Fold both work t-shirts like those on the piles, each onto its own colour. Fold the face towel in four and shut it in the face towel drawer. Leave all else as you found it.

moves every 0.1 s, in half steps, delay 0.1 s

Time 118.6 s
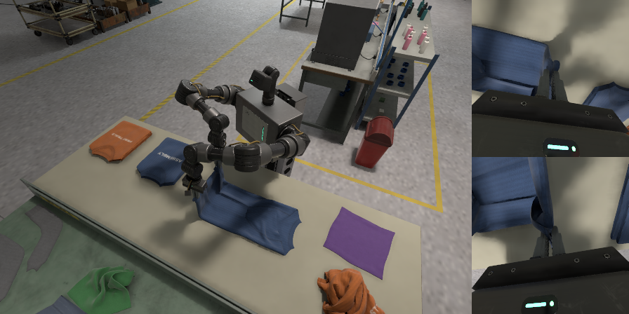C546 R486754478499600500409500542008e448663520 L461755429499600500409500542006e521668414

R567454472 L566454471
R568458475 L568458470e567462472
R556466477 L558466475e557460482
R541476480 L541476480e544468490
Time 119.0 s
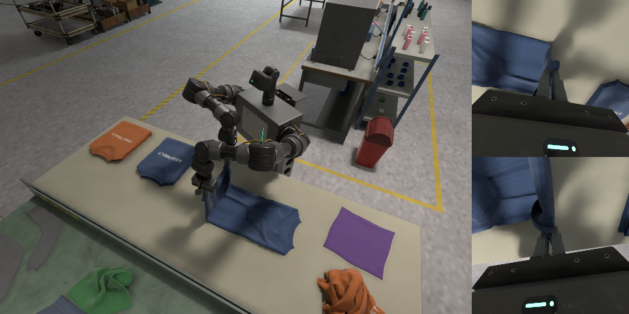C546 R499745472499600500409500542008e459658515 L474746423499600500409500542006e534659408

R521490491 L520488492
hold
hold
hold
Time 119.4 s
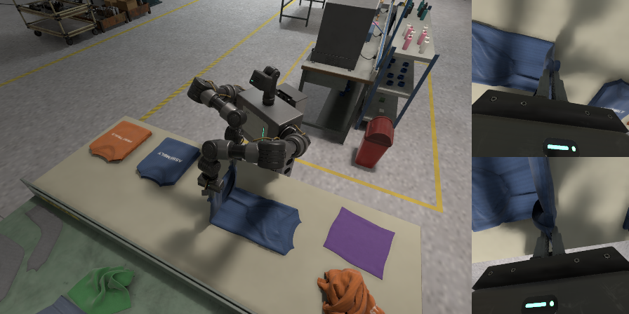C546 R503743470499600500409500542008e462657514 L478743421500600500409500542006e537658408

hold
hold
R500498500
R497498500 L496500502500502500500 B500500501
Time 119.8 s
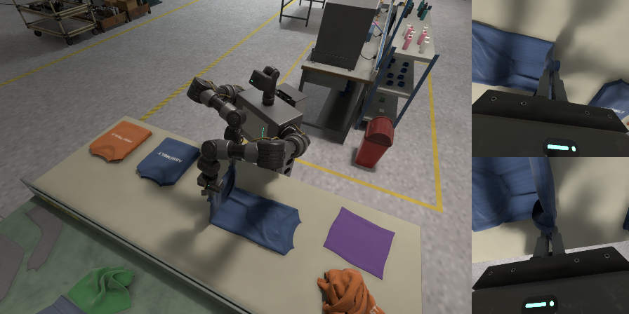C546 R503743470499600500409500542008e462657514 L478743421500600500409500542006e537658408

R496500502 B500500503
L496500502 B500500505
R498500503500502500500 L495500504 B500500507
R498498503 L494500505499502502500 B500500509
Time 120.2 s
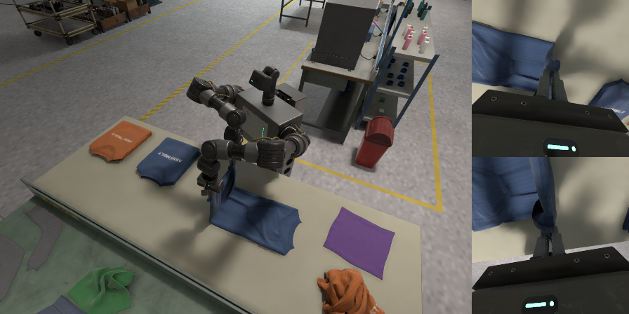C546 R503743470500600500409500541008e462657513 L479744420500600500409500541006e538658408

R494500505500502500500 L490498507 B500500512
R492500507500502500500 L487498510500504500500 B500500513
R490500510500504500500 L483500512500504500500 B500500514
R487500510500506500500 L478500515500506500500 B500500516
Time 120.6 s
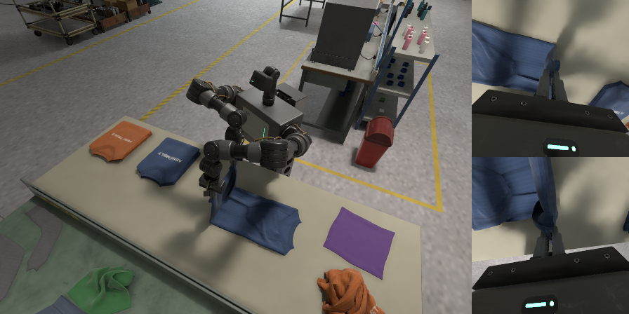C546 R504743469500600500408500539008e461657510 L480743419499600500408500540006e540658409

R486500512500506500500 L476500517500506500500 B500500518
R484500513500506500500 L475500518500506500500 B500500519
R483500514500506500500 L472500521500508500500 B500500520
R481500515500508500500 L467498522500508500500 B500500521
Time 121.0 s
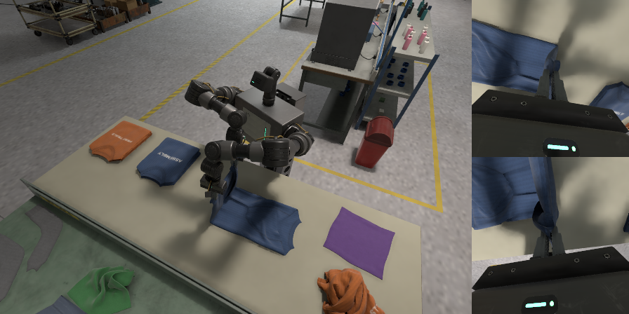C546 R505743468500600499408500538008e459657507 L482744418499600499408500539006e542658411

R480500517500510500500 L464500525500508500500 B500500522
R478498518500510500500 L464500524500508500500 B500500523
R478498517500508500500 L462500525500510500500 B500500524
R479500518501508501500 L462500524500510500500 B500500524
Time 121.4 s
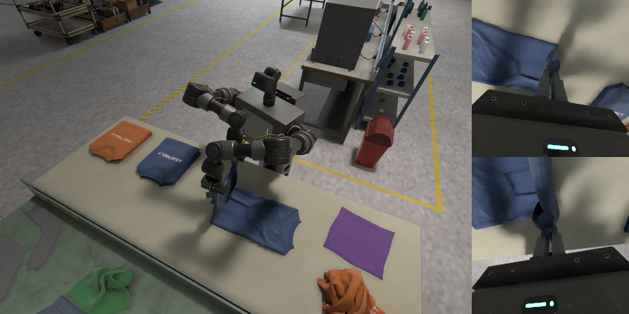C546 R506743468500600499407500538008e457657503 L483743418500600499408500538006e544658415

R477500519501510501500 L460500525500510500500 B500500524
R475500520501510499500 L458500528500508500500 B500500525
R475500520500510500500 L457500527500510500500 B500500524
R474500519500510500500 L457500529500510500500 B500500524
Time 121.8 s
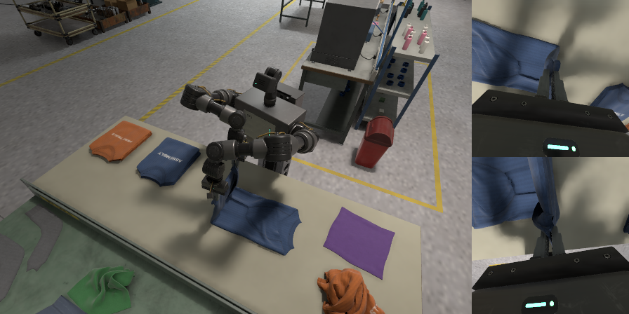C546 R506743468500600500407500537008e454658498 L484744417500600500407500538006e545659420

R476500518500510500500 L458498527498510501500 B500500523
R477500519500510500500 L459498528498510501500e465498533 B500500523
R476500518500510500500 L460500526501510502500e465498533 B500500522
R477498520500510500500 L459500526501510502500e464502532 B500500521
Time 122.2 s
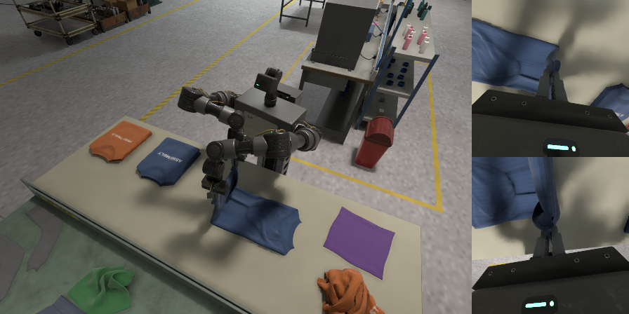C546 R506743468500600499407500537008e452658494 L483744417500600499408500538006e545660425

R477500519500508500500 L462500525500510500500 B500500520
R478500518500508500500 L464500525500508500500 B500500519
R480500516502508499500 L465498524500508500500 B500500518
R481498515503508501500 L467500522500508500500 B500500516
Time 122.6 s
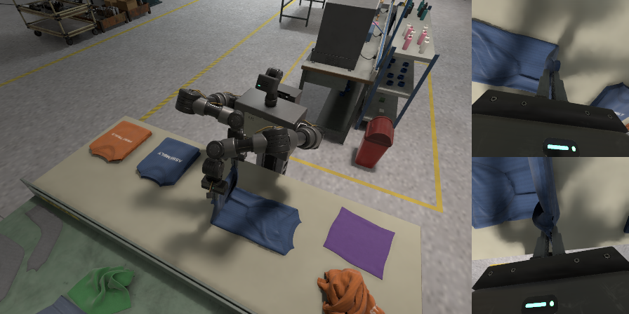C546 R506743468500600499407500538008e450658491 L483744418500600500408500538006e544661430

R483500514501508502500e485492514 L468500520500508500500 B500500514
R482500513500508500500 L470500521500506500500 B500500513
R485500514500506500500 L475498517498506501500 B500500511
R488498512500504500500 L479500515498506501500 B500500509
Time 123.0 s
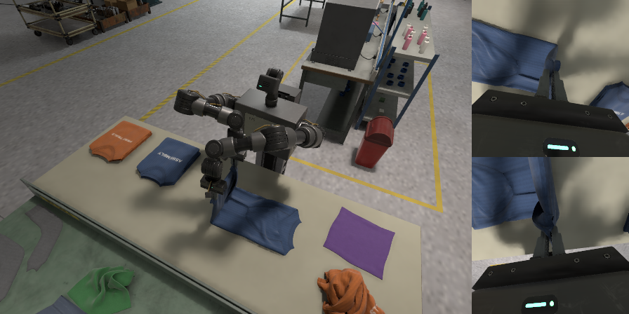C546 R505743468500600500408500539008e449658489 L482743419500600500408500539006e543662435

R489498509500504500500 L479500512500504500500 B500500507
R490500506500504500500 L483500510500504500500 B500500505
R492500507500504500500 L486500508
R494500506 L489500509500502500500
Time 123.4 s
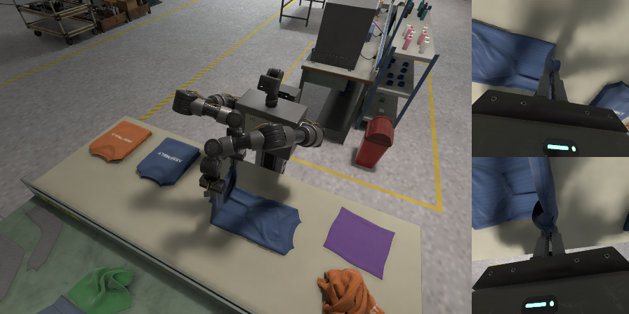C546 R504743469500600500408500540008e447658489 L480744419500600499409500541006e541663437

R496500505500502500500 L492500507500502500500
L496500505
R498500501 L497498502
hold
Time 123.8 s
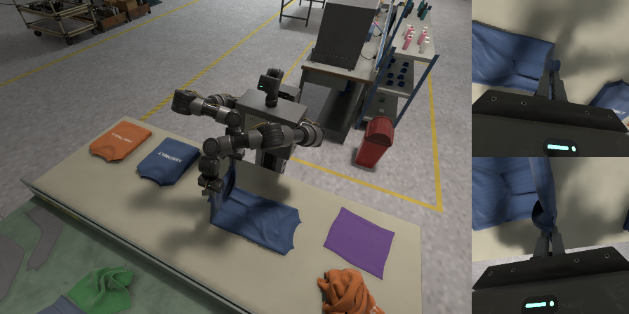C546 R503743470500600500409500541008e446658489 L478744421500600499409500542006e540663439

hold
hold
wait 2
R513494495499500498500e511484503 L513494495502500503500
R529486486498500497500e524472505 L528488489503500505500
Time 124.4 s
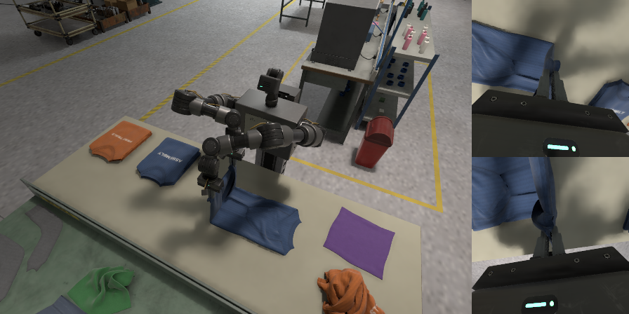C546 R504743470501600500409501541008e447657490 L479743421499600499409499542006e541663438

R551480476496502493500e533474497 L551480476506500510500
R567480469495502491500e536488487 L567476469507502512500
R575484462496500489500e538498478 L575478462508502514500
R574490460495500487500 L573488463509502516500
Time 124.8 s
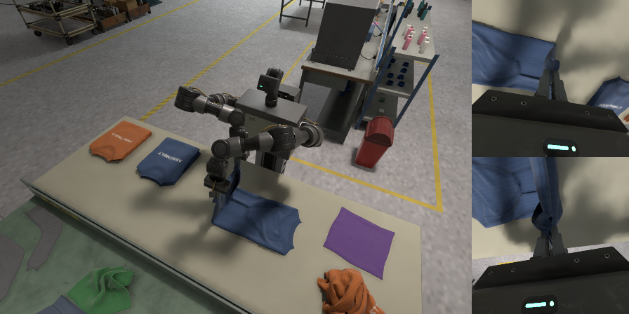C546 R514740465505600497409506542008e455653487 L489739416492600503410492542006e558658425

R572494461492500486500 L573494466509500516500
R571498462492500486500 L572500469508500514500
R573508466492500486500 L572510469508500514500
R571520467492500486500 L571522467508500514500
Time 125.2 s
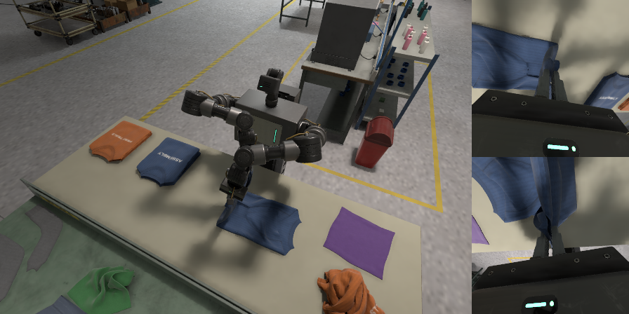C546 R528739457514599493410516541008e462656482 L503739409482598508411480542006e580660413

R567534469493500483500 L570532465508500514500
R566540470493500483500 L567538464508500514500
R562544472492500486500 L564542466507500512500e584536471
R564544471493500488500 L563544469507500512500e581536477
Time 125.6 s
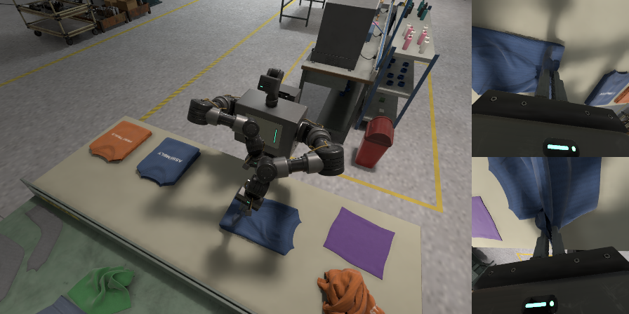C546 R542745450524596488412527540008e468665474 L517745402472595513414469540006e599667405

R563548474494500490500 L563546474506500510500
R561552475495500491500 L561548475506500510500
R559554474495500491500 L559554474505500509500
R552554475496502493500 L552556478504500507500
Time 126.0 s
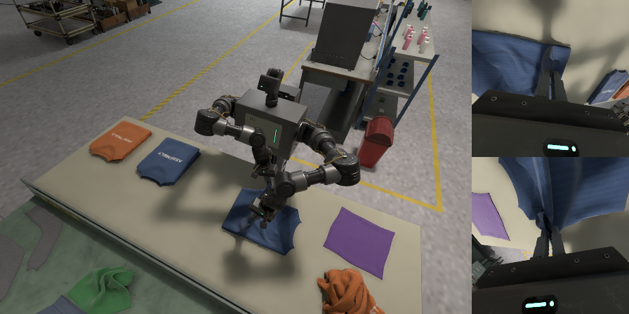C546 R556757444531594485415535539008e476675468 L531756395465592518417461539006e614675402

R541546479497502495500 L542550481503500505500
R529534486498500497500 L530536488503500505500
R515518494 L518520495
hold
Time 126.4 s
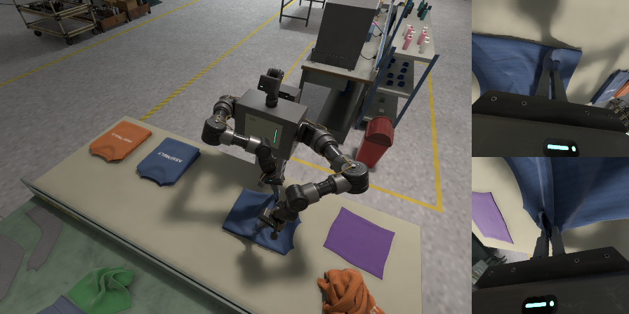C546 R562764441533593484416537539008e481682465 L537764392462590519418457538006e621682400

hold
hold
hold
hold
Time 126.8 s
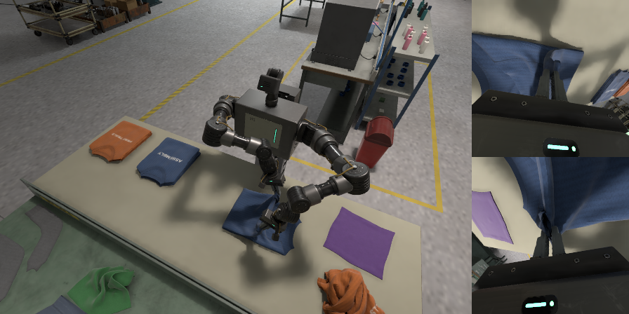C546 R562764441534593483416537539008e481682465 L538764392462590519418457538006e621682401

hold
L497500499
L496500500 B500500502
R497500499 L494500501 B500500504
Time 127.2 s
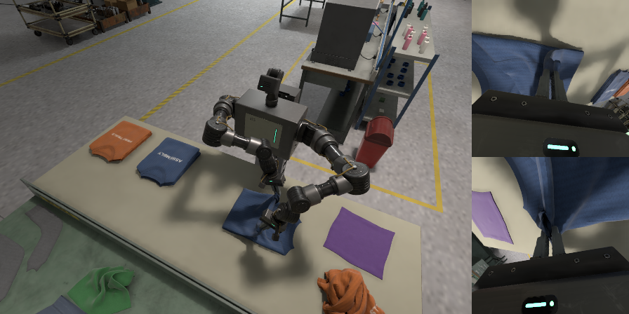C546 R562764441534593483416537539008e482682465 L537765392462590519418457538006e620682401

R496500500500502500500 B500500507
R496500500 L494498501500502500500 B500500509
R494500501500502500500 L489498501 B500500510
R489500501500504500500 L483500502500504500500 B500500511
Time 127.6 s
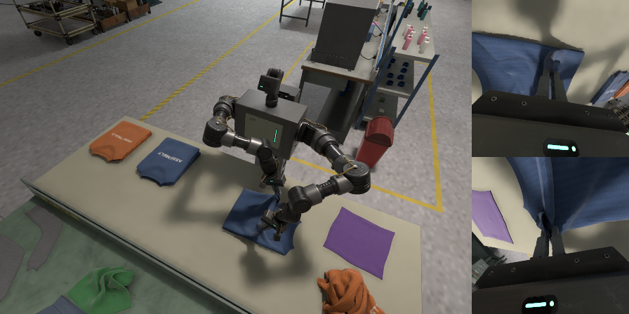C546 R564764441534593484415537538008e482682463 L540764392462591519417458537006e622682402

R484500500 L478500505500504500500 B500500513
R484498499499504498500 L475500504500506500500 B500500515
R481498498500506500500 L473498505500506500500 B500500517
R480500501500506500500 L470500503498506501500 B500500518
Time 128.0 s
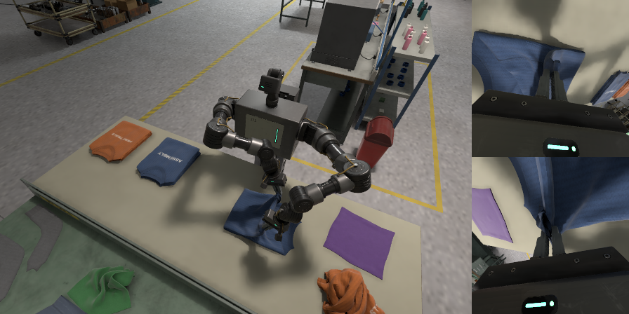C546 R565764441534593484415538537008e483682460 L541765392462591519417458536006e623682404

R478500500500506500500 L467500505498506501500 B500500519
R476500500500508500500 L460500505500506500500 B500500521
R473500499500508500500 L459498505500508500500 B500500522
R471500499500508500500 L457500507500508500500 B500500522
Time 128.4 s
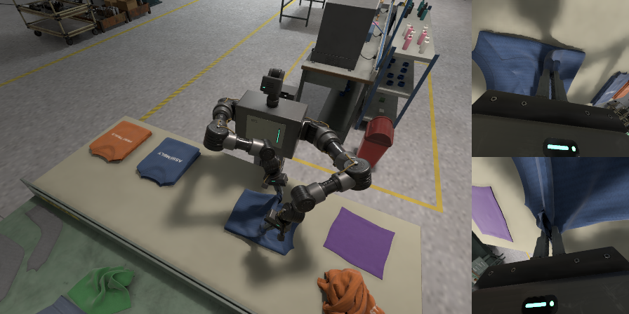C546 R566764441534593485415537536008e484682456 L543764392462591518416458535006e624682407

R469500498500508500500 L454500508500510500500e449494497 B500500523
R468500500500510500500 L451500506500510500500 B500500523
R468500499500510500500 L451498505500510500500 B500500524
R465498497498510501500 L451498506500508500500 B500500524
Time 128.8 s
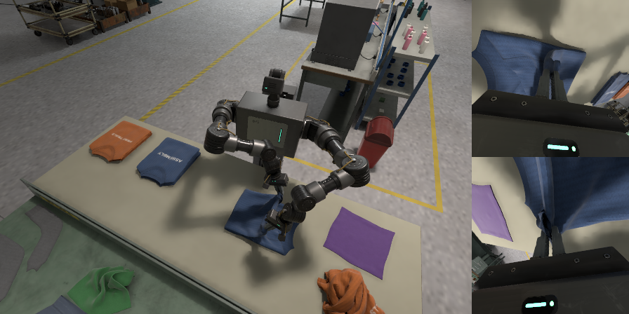C546 R566764441534593485414537536008e484682451 L543765392462591518416458535006e623681410

R466500498500510500500 L450498508501510502500 B500500524
R466500498500510500500 L448500507501510502500 B500500524
R466500499500510500500 L448500507500510500500 B500500525
R467498499500510500500 L448500506500510500500 B500500524
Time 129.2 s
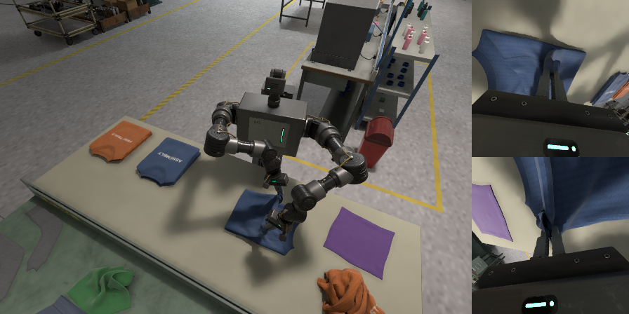C546 R567764441534593485414538535008e485681446 L544764392461590518416457534006e622682414

R465498498500510500500 L448500507500510500500 B500500523
R465500498500510500500 L448500508498510500500 B500500522
R467500499500510500500 L448498507498510500500 B500500522
R467500498500508500500 L450498505500510500500 B500500521
